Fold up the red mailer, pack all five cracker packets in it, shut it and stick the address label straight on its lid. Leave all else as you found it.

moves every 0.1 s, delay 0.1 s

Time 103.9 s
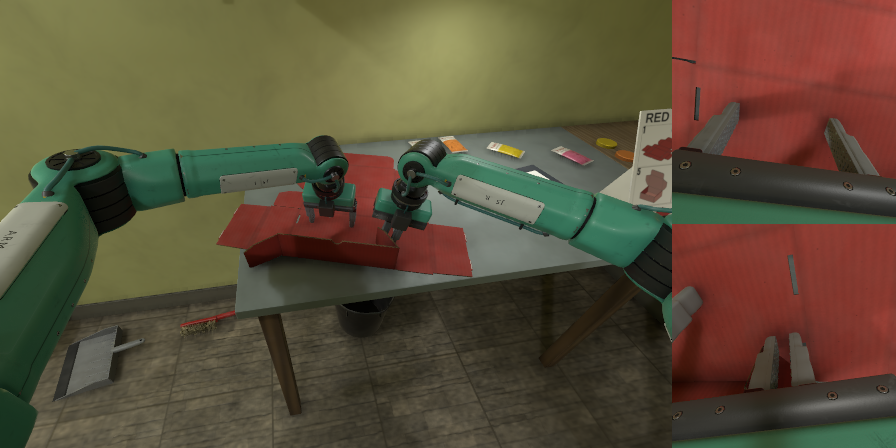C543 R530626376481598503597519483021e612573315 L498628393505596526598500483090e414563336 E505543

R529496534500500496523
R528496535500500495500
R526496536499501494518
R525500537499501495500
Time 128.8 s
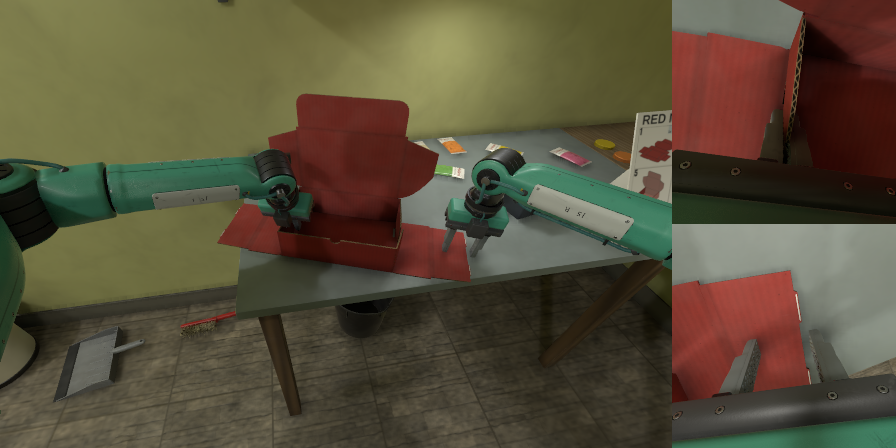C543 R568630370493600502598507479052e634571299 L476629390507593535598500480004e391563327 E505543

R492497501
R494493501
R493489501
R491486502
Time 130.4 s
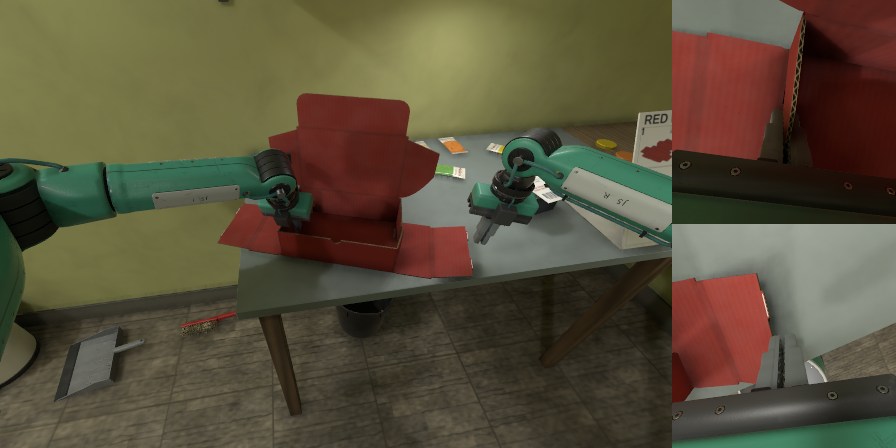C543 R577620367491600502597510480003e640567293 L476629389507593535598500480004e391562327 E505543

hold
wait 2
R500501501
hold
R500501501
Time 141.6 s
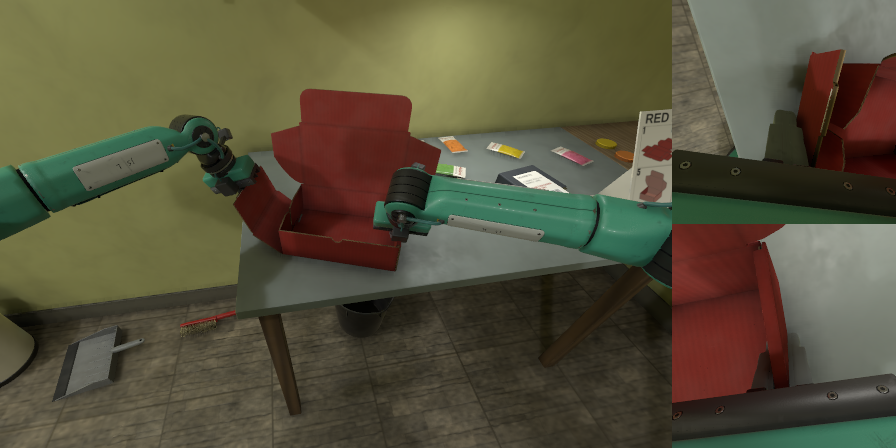C543 R535626378508589545598501481009e615569314 L458613394539590519592465482000e374563314 E505543

L531481496514496508509e509482509
L530488496512497509516
L525496496511498509500
L517502497510498508524
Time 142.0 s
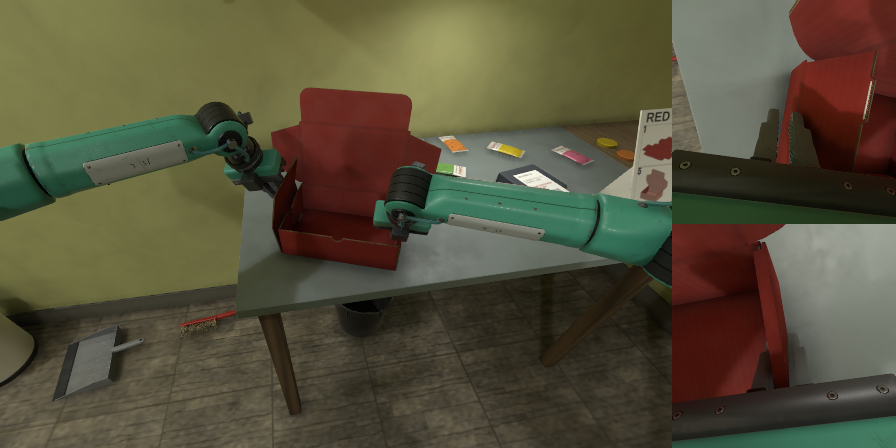C543 R535626378508589545598501481009e614568314 L470606392525589539596481481021e379556319 E505543

L508504499506499506500
L506502499502501503500
hold
L504502498
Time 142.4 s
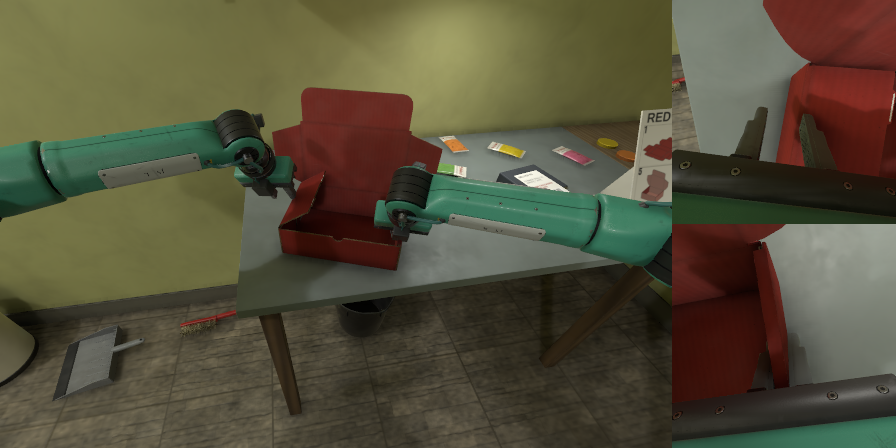C543 R535626378508589545598501480009e615568314 L471607392519587545598489482034e381555320 E505543

hold
hold
L506495498
L507490498
L507495498
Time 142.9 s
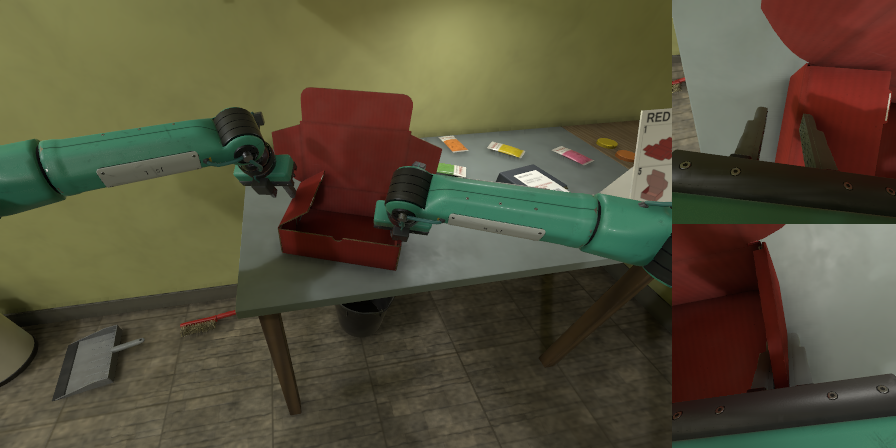C543 R535626378508589545598501480009e615568314 L472604392519587545598488481035e381554320 E505543

L505504499
L502509500
L499509500
L497508500
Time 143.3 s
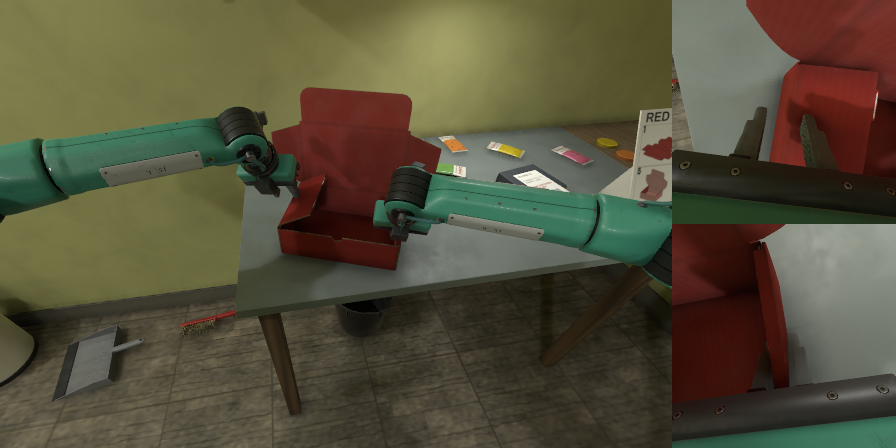C543 R535626378508589545598501480009e614568314 L473606392520587545597487481036e381555321 E505543

hold
hold
hold
hold
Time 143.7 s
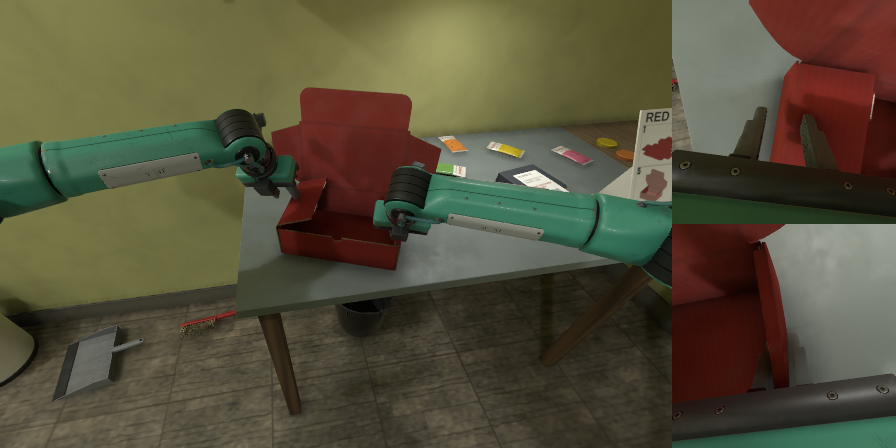C543 R535626378508589545598501480009e614568314 L472606392521587545597487481036e381555320 E505543

L501510500500500504500
L504515499500500507494
L507519498500500507500
L509524498500500507500
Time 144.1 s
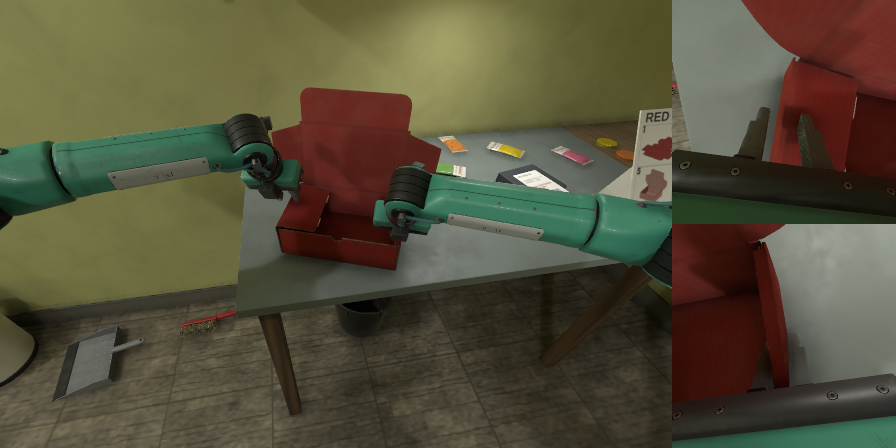C543 R535626378508589545598501480009e614568314 L475609391515587546598493481030e384555323 E505543

L508527498500500506500
L506528499500500505500
L502526499
L500524499499500502504
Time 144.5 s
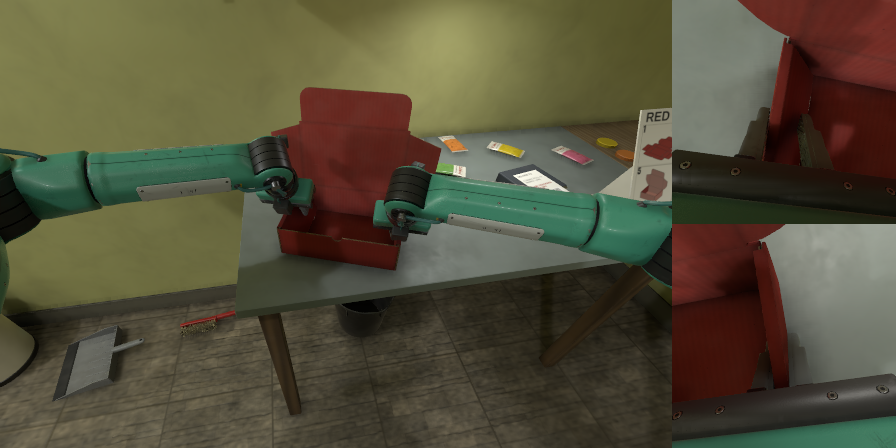C543 R535626378508589545598501480009e614568314 L478619391510588547598499481031e389559326 E505543

L495516501
L490504503
L491500502
hold
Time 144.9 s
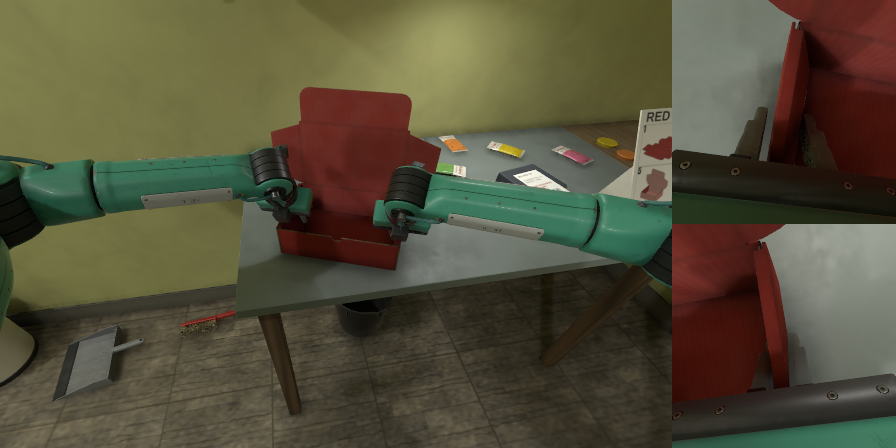C543 R534626378508589545598501481009e614568314 L476623391510588546598499480035e388560325 E505543

hold
L497499501500499501465
hold
hold
hold
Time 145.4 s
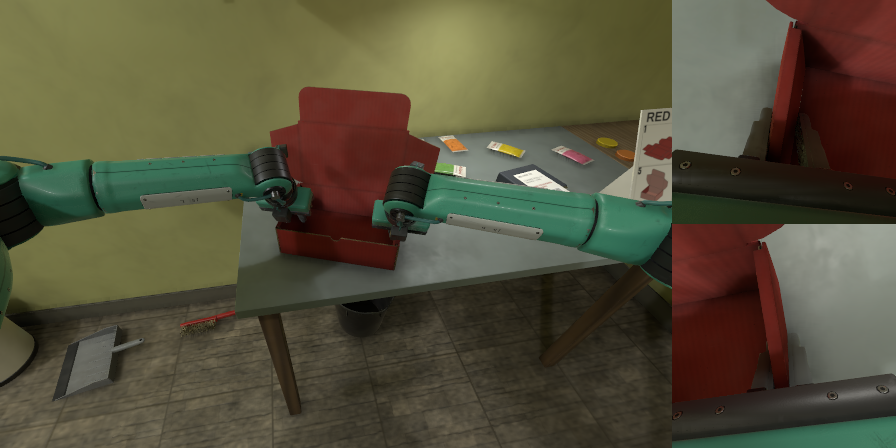C543 R534626378508589545598501480009e614568314 L476622391511588546598498481013e388560324 E505543

L501502499500500502500
hold
L502503499
L502507499
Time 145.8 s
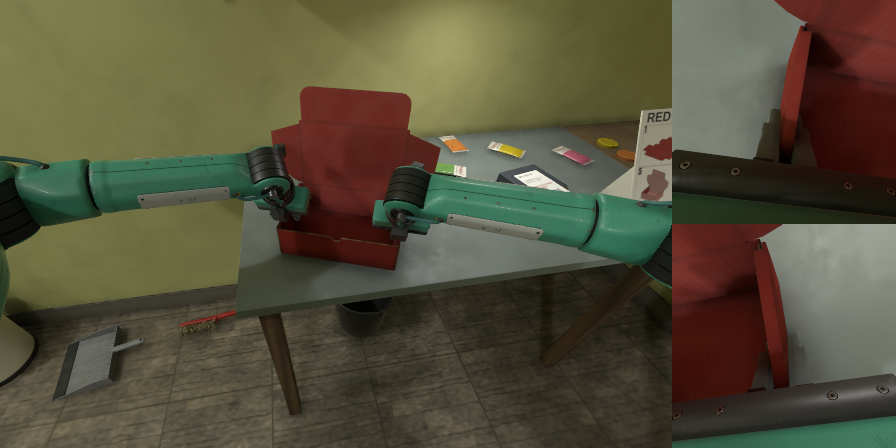C543 R535626378508589545598501480009e614568314 L475622391509588547598500480009e388560325 E505543

L502512499499500500506
L502517499
L502522499
L502524499499499500500
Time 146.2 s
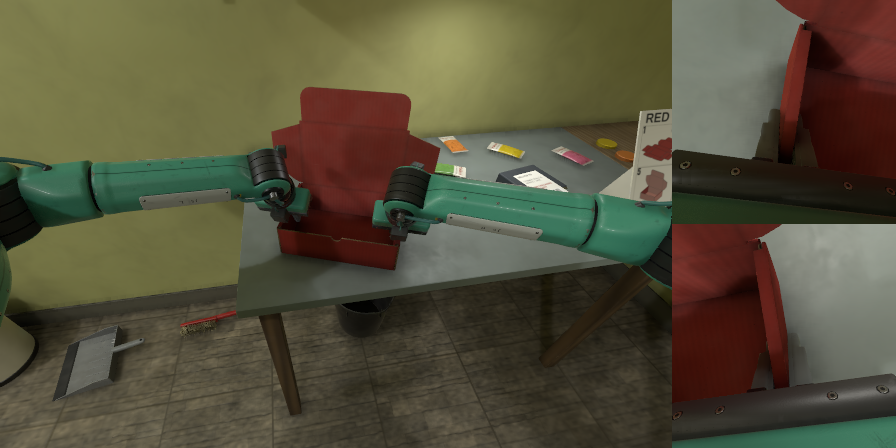C543 R535626379508589545598501480009e614569315 L475624392509588547598500480010e389561326 E505543

L502522499
hold
hold
L502519500
